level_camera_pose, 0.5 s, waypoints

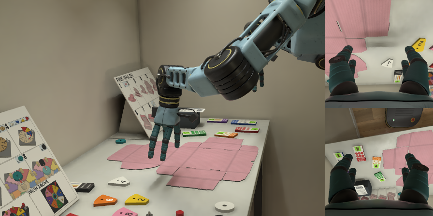R 353 244 1579, 0 100 0, -44 0 -90, 112, tips 19 -65 131, 19 65 131, -19 65 131, -19 -65 131. L -8 358 1157, -13 99 4, -35 0 -94, 112, tips 19 64 131, 19 -65 131, -19 -65 131, -19 64 131. Base. Camera 1263, -1 20 98, 100 4 0
R588561645500600500456500410112t500500500i500500500m500500500r500500500 L498590539487599504465500406112t500500500i500500500m500500500r500500500 B500500500

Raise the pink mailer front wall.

R567576648495600502459500409070t500523500i500478500m500478500r500522500 L494597542487599504465500406082t500484500i500516500m500516500r500484500
